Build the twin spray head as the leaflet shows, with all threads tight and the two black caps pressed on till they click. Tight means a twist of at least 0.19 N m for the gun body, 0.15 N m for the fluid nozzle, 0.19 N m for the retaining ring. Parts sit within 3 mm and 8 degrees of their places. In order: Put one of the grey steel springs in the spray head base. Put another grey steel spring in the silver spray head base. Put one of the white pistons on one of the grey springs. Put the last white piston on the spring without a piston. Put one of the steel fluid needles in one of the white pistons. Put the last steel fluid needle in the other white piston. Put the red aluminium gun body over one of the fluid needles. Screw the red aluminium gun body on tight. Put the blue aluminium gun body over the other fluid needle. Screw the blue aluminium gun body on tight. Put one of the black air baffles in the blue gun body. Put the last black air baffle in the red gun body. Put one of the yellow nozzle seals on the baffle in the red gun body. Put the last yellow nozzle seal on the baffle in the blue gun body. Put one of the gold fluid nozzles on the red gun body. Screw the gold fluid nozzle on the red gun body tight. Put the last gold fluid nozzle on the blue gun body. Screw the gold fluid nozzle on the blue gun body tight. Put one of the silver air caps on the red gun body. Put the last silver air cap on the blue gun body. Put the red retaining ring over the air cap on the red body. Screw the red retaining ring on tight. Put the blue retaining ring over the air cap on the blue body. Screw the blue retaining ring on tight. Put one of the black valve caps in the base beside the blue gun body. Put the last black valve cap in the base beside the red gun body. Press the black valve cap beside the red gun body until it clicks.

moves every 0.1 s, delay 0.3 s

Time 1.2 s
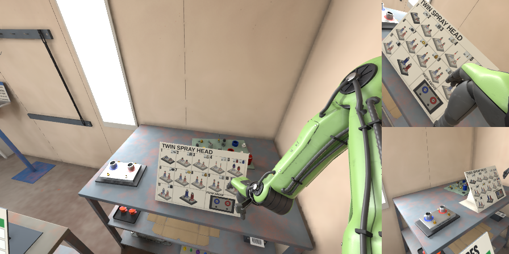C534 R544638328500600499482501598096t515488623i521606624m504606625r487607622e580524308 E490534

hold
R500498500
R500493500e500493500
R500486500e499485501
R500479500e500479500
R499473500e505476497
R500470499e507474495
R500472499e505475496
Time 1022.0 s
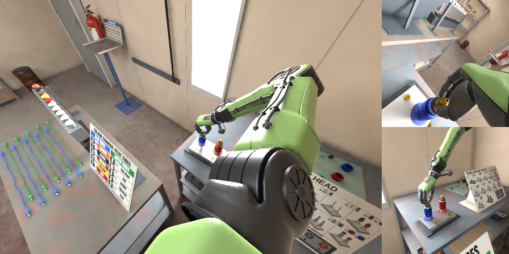C550 R518665378503599511407498536016t515529624i524560626m507561626r490541566e574561335 E448550

R501500500499503501500t500509498m499496499r500500497
R500500501496509501500
R500500502495514502500i499496499r500500497
R500501502494516502500t501506499m500495498r500500497
R500501501495516502500
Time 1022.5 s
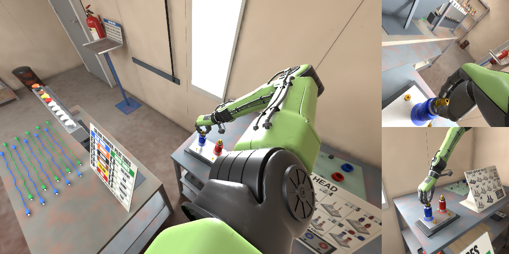C550 R518665378502599511407498537014t515530624i524558625m506560625r490541564e574561335 E448550

R501501501495515501500t501508498r500500497
R501501501497515501500t501509498m500495498
R501501500499515500500t501510498i499496498r500501497
R501501500500516500500m500495498
R501500500500516500500
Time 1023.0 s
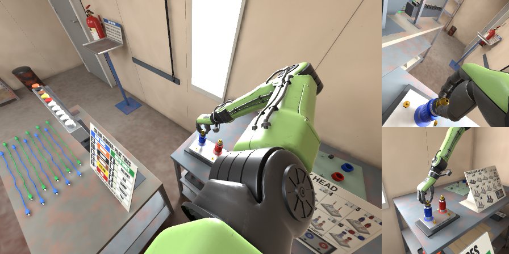C550 R518665379501600501421500561013t515529624i524557625m506559625r490541560e573560336 E448550

R501500500499515501500m500494498r500501499
R501500500498515503500
R502499500498515501500
R501499500498516497500
R500500500499516495500
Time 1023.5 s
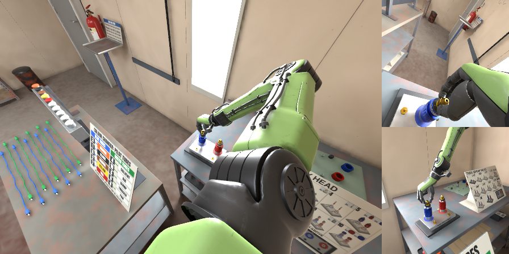C550 R518665379500600499440501580013t515530624i524557625m506559625r490542557e572559337 E448550

R499501500501516497500t499508497i498494498r500501499
R500501500501515501500t498507498i499495499
R502501499500515506500t499506498i499497499m499495498r499500500
R503500499499515508500r500500501
R503500499498515509500t500507498i499498499
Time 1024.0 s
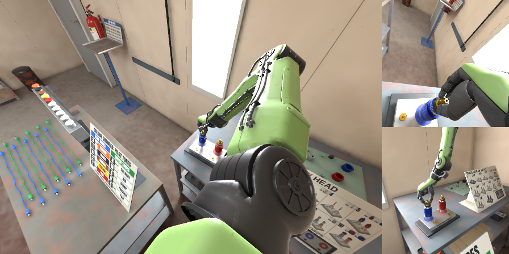C550 R518665379502600497465503594013t516530624i524557625m507559625r490543556e560552344 E448550

R502500500498512507500t500508498i499496499
Rt500509498m500494498
Rt500504499i500498499m500497499
R501500499500500500500t500499500i500501500m500500501
Rt500498500i500502500m500502500
